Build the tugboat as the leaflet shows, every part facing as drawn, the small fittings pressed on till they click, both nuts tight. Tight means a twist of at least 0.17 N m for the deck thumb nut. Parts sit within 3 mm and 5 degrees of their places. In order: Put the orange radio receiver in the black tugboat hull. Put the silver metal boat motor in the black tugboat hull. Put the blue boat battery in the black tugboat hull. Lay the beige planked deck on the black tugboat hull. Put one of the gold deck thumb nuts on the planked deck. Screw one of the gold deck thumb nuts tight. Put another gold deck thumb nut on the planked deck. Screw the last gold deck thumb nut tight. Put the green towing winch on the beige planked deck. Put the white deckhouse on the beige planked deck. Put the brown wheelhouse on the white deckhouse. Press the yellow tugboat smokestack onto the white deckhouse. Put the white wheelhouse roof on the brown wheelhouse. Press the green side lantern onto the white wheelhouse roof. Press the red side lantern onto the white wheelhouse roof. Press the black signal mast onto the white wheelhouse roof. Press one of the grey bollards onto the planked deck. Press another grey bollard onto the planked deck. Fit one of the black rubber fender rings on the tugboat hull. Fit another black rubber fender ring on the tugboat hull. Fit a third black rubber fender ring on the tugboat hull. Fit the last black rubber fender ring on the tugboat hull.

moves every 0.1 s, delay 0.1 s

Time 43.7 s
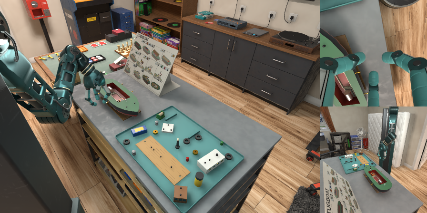C539 R424645445500600500400500505034t500475653i522512652m478513653e407610384

B500500572
B500500568
R501500500 B500500563
B500500558
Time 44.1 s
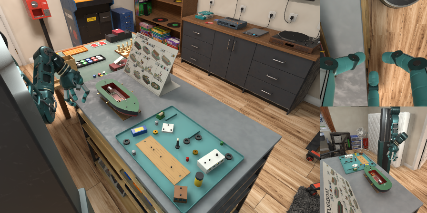C539 R396645445500600500402500481034t500475653i522512652m478513653e394610381

B500500552
B500500546
B500500540
B500500533
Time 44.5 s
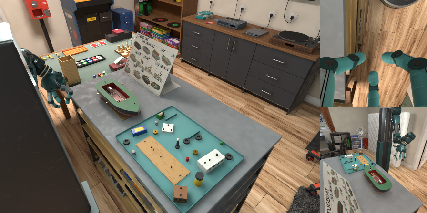C539 R382645442500600500405500468034t500475653i522512652m478513653e388610378

B500500526
R501500500 B500500519
B500500512
R501500501
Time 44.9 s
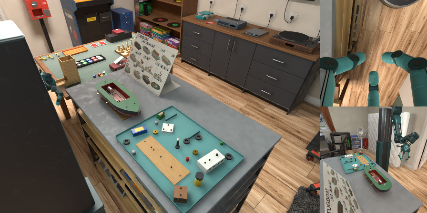C539 R372645439500600500408500460034t500475653i522512652m478513653e384610376

B506500501
B517500500
B530500500
B541500499
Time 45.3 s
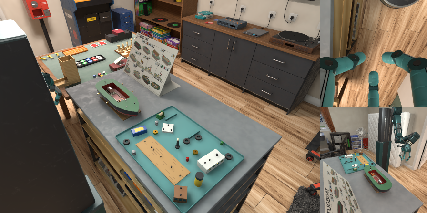C539 R371645440500600501408500460034t500475653i522512652m478513653e382610378

B550500499
B558500499
B564500500
B567500500
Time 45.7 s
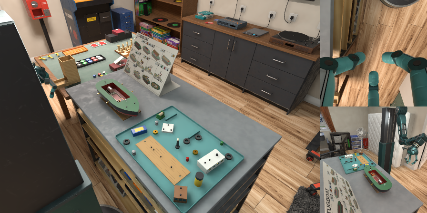C539 R358646456500600500408500460034t500475653i522512652m478513653e370610394

B568500500
B567500500
B563500500
B557500500
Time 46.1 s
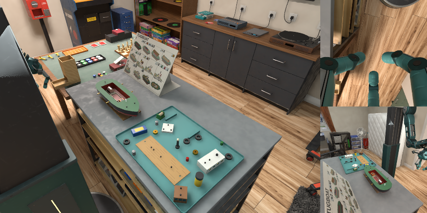C539 R340646478500600500408500460034t500475653i522512652m478513653e352610416

B549500500
B539500500
B527500500
B514500500
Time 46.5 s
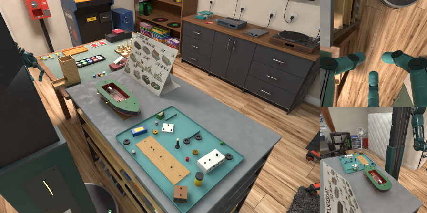C539 R327646495500600500408500460034t500475653i522512652m478513653e339610432

B504500498
B500500494
B499500486
B500500478
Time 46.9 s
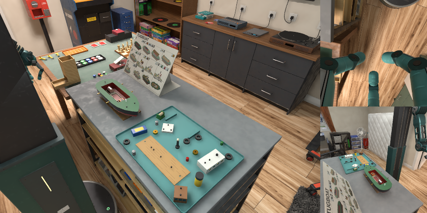C539 R326645498500600500408500461034t500475653i522512652m478513653e338610435

B500500471
R500501502 B500500465
B500500458
B500500452
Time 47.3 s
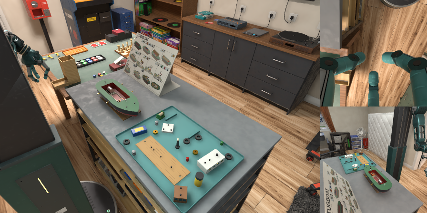C539 R334646501500600500405500468034t500475653i522512652m478513653e341610437

B500500446
B500500440
B500500434
B500500430
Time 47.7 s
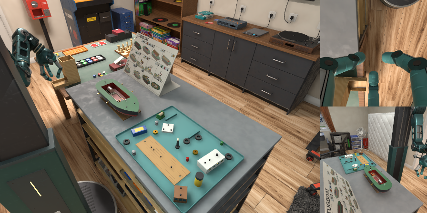C539 R352645504500600500402500482034t500475653i522512652m478513653e349610440

R501500500500501500500 B500500426
B500500422
B500500418
B500500416
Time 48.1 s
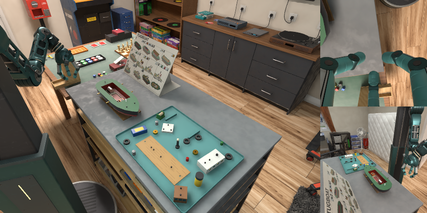C539 R377646504500600500400500505034t500475653i522512652m478513653e360610442

B500500414
B500500412
B500500411
B500500412
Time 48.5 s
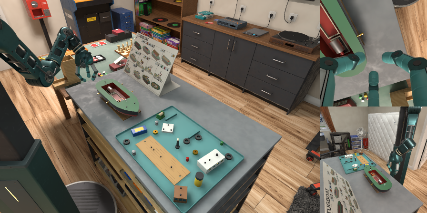C539 R408646496500600500405500532034t500475653i522512652m478513653e377610441

B500500412
B500500413
B500500414
B500500417
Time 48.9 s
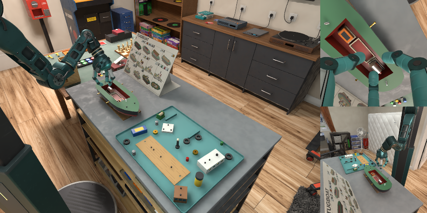C539 R431646484500600500415500552034t500475653i522512652m478513653e386610438

B500500420
B500500424
B500500428
B500500432
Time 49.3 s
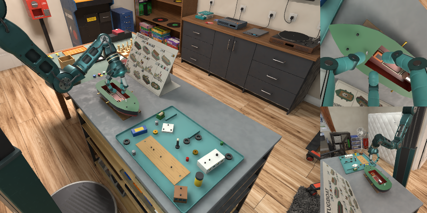C539 R451646466500600500429500571034t500475653i522512652m478513653e397610432

B500500437
B500500443
B500500449
B500500455
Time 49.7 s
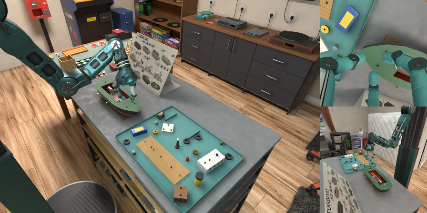C539 R464646449500600500444500583034t500475653i522512652m478513653e405610425

B500500461
R499500501 B500500468
B500500475
B500500483
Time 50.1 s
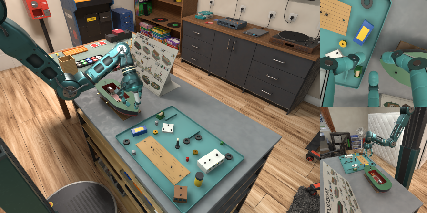C539 R470646436500600500454500589034t500475653i522512652m478513653e409610420

R500500501500499500500 B500500490
hold
hold
hold
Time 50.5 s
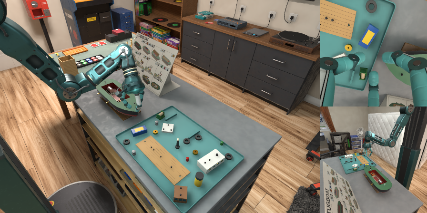C539 R472646434500600500456500590034t500475653i522512652m478513653e410610419

R500492500500498498500
R500486499501497497500t500497500i502501500m498501500
R500493498500500499500t500492500i507504500m493504500
R501508497500503502500t500487500i512507500m489506500
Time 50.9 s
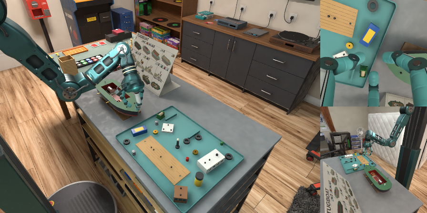C539 R472643434502600501454500589034t500475653i522513652m478513653e409610419

R503531497499503502500t500485500i514508500m486508500
R504550496499503501500m490506500
R503558495
R503553494500502500500
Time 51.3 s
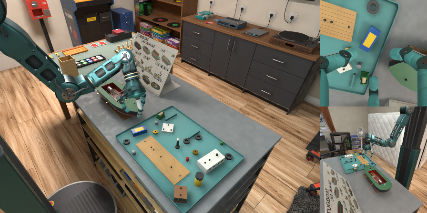C539 R473657432500600499458500591067t500458653i536521652m464521653e408611417

R501540496
R501525499
R500512500
hold
